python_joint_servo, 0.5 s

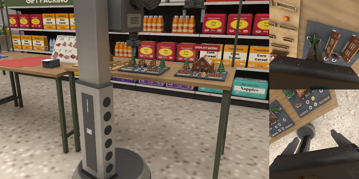R joints -30 140 34 126 -57 29 162, 423 -342 1248, 0 0 -100, 0 -100 0, 110. L joints 92 26 -124 95 -57 -1 -7, 520 233 958, 0 0 -100, 25 -97 0, 5. Torso joints 886. Base. Camera -990 -1055 1285, 73 61 -31, 65 -76 0
right.servo_j([-0.525, 2.450, 0.587, 2.192, -0.995, 0.497, 2.830])
right.gripper.move(0.110)
left.servo_j([1.614, 0.457, -2.160, 1.665, -0.999, -0.011, -0.121])
left.gripper.move(0.005)
torso.move(0.886)
base.move(0.000, 0.000, 0.000)

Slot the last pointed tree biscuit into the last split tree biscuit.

right.servo_j([-0.525, 2.450, 0.587, 2.191, -0.995, 0.498, 2.829])
left.servo_j([1.605, 0.454, -2.161, 1.657, -0.994, -0.015, -0.126])
left.gripper.move(0.020)
